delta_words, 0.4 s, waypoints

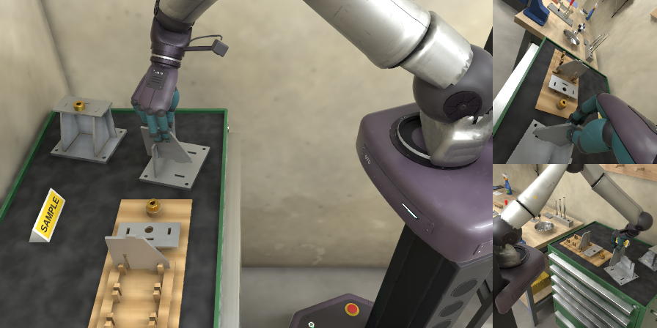R -163 590 710, -5 100 2, -30 0 -95, 0, tips 16 42 124, 24 55 126, 9 57 124, -10 43 56, -22 42 51. Base. Camera 720, 0 69 72, 100 0 0

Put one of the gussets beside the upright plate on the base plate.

R left 6 up 2 away 1 tipnear 1 tipright 2t506535479i495480490m496483490r500500500l501500500
